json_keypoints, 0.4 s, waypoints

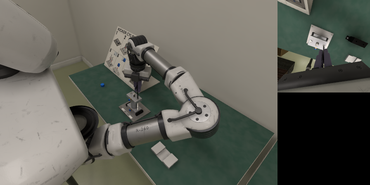R 558 165 172, 1 1 -100, 64 -77 0, 5. Base. Camera 231 -327 669, 42 62 -66, 83 -55 1
{"arm": {"points": [556.9, 164.7, 291.6, 550.1, 174.7, 171.6, 565.8, 155.9, 171.7]}, "base": [0.0, 0.0, 0.000]}

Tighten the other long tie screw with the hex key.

{"arm": {"points": [557.0, 165.6, 290.7, 557.8, 175.8, 170.7, 558.7, 155.3, 170.7]}, "base": [-0.2, 0.2, 0.000]}
